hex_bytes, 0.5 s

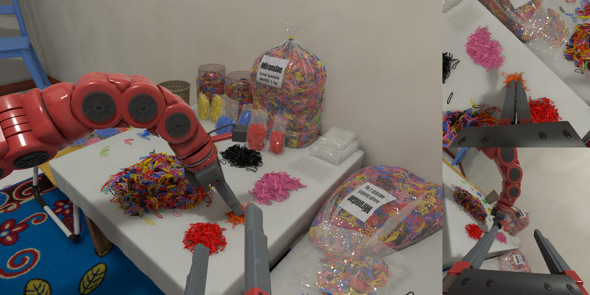R 3 260 244, 7 -7 100, 64 -76 -9, 80. L 28 413 467, 46 88 8, 16 0 -99, 2. Camera 440, 0 51 86, 100 1 0

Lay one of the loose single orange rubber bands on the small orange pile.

8008008008008008000007FD7FA7FA800800800CA8
